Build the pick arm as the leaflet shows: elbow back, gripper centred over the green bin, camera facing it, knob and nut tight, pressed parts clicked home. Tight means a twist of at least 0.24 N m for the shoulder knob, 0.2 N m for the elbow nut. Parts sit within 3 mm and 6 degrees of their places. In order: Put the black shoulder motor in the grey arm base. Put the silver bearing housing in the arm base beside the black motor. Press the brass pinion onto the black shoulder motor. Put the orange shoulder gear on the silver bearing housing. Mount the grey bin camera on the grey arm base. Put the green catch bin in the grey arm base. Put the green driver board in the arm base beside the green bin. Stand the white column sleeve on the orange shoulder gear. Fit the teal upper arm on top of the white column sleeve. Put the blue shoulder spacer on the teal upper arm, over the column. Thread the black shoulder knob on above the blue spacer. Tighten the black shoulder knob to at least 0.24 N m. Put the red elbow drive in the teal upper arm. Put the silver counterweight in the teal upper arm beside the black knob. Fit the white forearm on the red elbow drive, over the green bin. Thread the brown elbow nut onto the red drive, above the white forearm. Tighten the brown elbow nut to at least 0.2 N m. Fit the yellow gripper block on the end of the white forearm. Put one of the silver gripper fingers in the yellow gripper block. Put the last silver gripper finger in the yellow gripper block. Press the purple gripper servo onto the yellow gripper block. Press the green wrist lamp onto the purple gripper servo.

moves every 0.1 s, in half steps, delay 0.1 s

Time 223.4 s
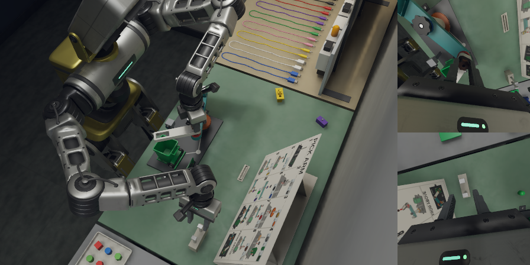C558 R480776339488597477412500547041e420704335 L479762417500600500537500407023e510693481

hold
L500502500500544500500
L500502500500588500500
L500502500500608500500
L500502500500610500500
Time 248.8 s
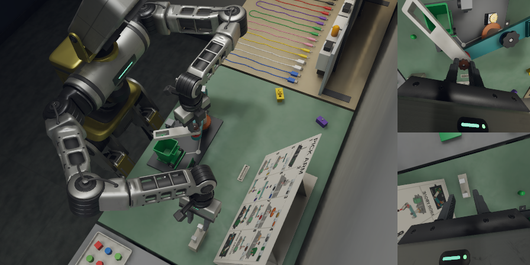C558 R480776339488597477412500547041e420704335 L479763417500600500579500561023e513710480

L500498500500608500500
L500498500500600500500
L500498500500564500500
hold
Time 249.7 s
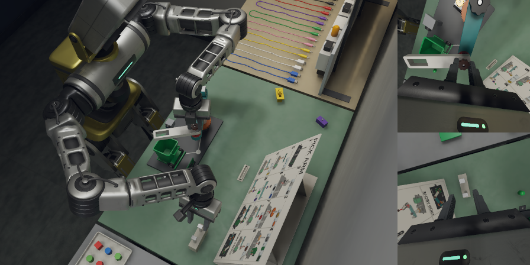C558 R480776339488597477412500547041e420704335 L479763417500600500599500488031e514712480

hold
L500502500500478500500
L500502500500436500500e499488502
L500500500500406500500
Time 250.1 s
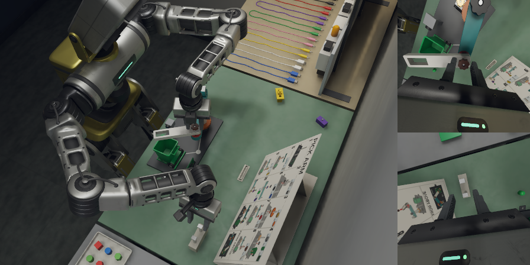C558 R480776339488597477412500547041e420704335 L479762416500600500599500489033e513712480

L500498500500396500500
L500500500500396500500
L500500500500396500500
L500500500500396500500
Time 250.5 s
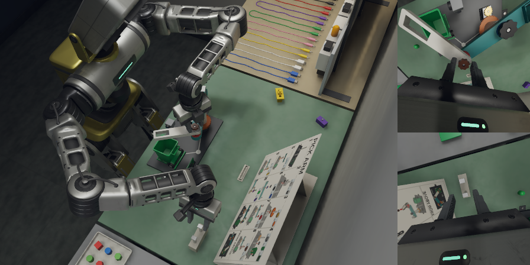C558 R480776339488597477412500547041e419705335 L479762416500600500579500561033e513710480

L500500500500396500500
L500500500500396500500
L500500500500396500500
L500500500500396500500
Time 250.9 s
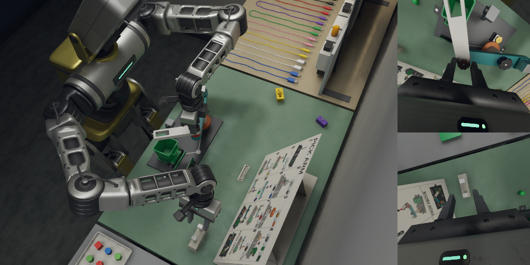C558 R480776339488597477412500547041e419705335 L479763416500600500525500597033e513708480

L500500500500396500500e499486502
L500500500500396500500
L500500500500396500500
L500500500500396500500
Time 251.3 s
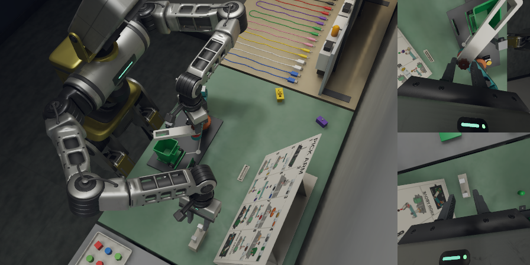C558 R480776339488597477412500547041e420704335 L479762416500600500443500582033e513706480

L500500500500396500500
L500500500500396500500
L500500500500394500500e497484501
L500500500500394500500
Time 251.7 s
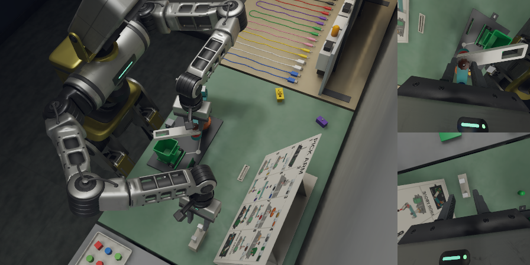C558 R480776339488597477412500547041e420704335 L479763416500600500402500520033e513704480

L500500500500396500500
L500500500500396500500
L500500500500396500500
L500500500500396500500e496482500
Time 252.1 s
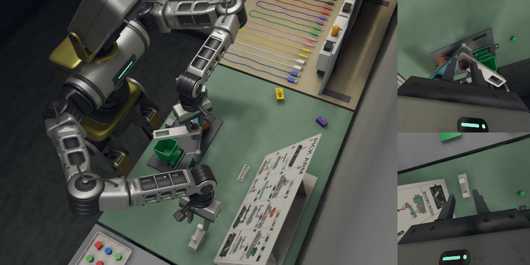C558 R480776339488597477412500547041e420704335 L479763416500600500416500446033e512701481

L500498500500396500500
L500500500500412500500
L500502500500440500500
L500502500500466500500
